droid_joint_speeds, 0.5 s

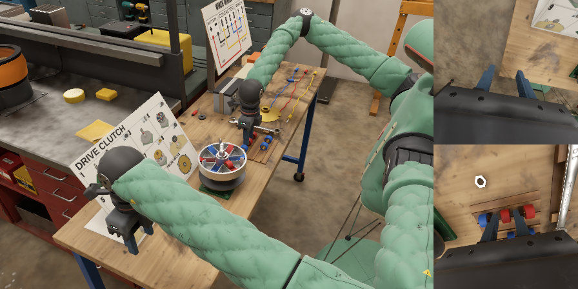R joints 108 23 -103 115 -77 77 -91, 610 76 36, 0 0 -100, 0 -100 0, 33. L joints -1 104 12 97 105 -98 10, 612 724 198, 0 0 -100, 0 -100 0, 46. Torso joints 505. Base. Camera 253 1045 807, 36 -70 -61, -90 -44 -2

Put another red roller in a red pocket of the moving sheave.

[0.02, 0.00, 0.03, -0.01, 0.03, 0.03, -0.04, 1.00, 0.00, 0.00, 0.00, 0.00, 0.00, 0.00, 0.00, 0.58, 0.000, 0.000, 0.000, 0.000]
